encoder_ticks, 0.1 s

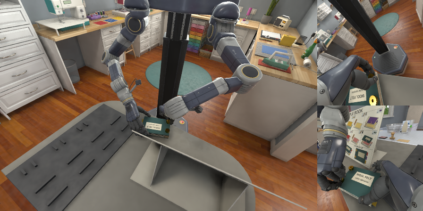R joints 90 37 -114 104 62 -35 19, 429 -81 36, -2 69 -72, 99 11 7, 96, tips 18 -7 123, 21 114 119, 4 97 125, -12 115 117, -28 112 97. L joints 12 72 -96 64 111 -92 -115, 395 25 40, 0 0 -100, 98 22 0, 10, tips 24 -34 124, 23 -57 124, 5 -59 124, -10 -42 56, -22 -41 51. Torso joints 524. Base. Camera 883 -4 597, -73 -5 -69, -13 99 7
3075,2467,746,3234,2756,1655,2267,96,18,-7,123,21,114,119,4,97,125,-12,115,117,-28,112,97,2182,2872,951,2781,3307,999,734,10,24,-34,124,23,-57,124,5,-59,124,-10,-42,56,-22,-41,51,524,0,0,2048

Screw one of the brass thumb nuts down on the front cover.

3074,2466,748,3236,2756,1652,2270,94,17,-5,124,21,114,119,4,95,124,-12,114,117,-28,112,97,2077,2896,920,2725,3266,900,509,0,12,-44,120,23,-57,124,6,-57,123,-11,-42,56,-22,-42,51,522,0,0,2048
